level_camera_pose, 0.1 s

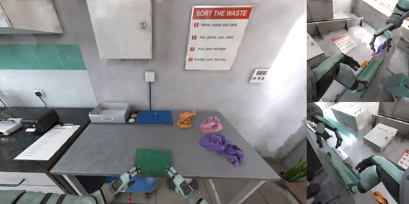R 76 554 249, -39 68 61, -37 -73 58, 44, tips 12 11 104, 18 68 105, 3 68 105. L -83 554 249, 54 68 50, -50 73 -46, 43, tips 13 -12 105, 18 -67 105, 3 -67 105. Base. Head 2 27. Camera 600, 0 49 87, 100 0 0
R519639312461568561463427558044t500500500i500500500m500500500 L479638312554568550450573454043t500500500i500500500m500500500 B500500500 E500500

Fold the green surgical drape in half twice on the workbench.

R520645310458564564465423554053t500493500i500507500m500507500 L478644310557564552454577456052t500507500i500494500m500493500
